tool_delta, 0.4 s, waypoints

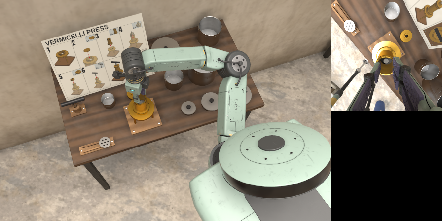R -107 1207 585, 0 100 0, 28 0 96, 27. Base. Camera 1419, 0 92 40, 100 0 0

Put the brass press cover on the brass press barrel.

R549550487500500444547 B500500500
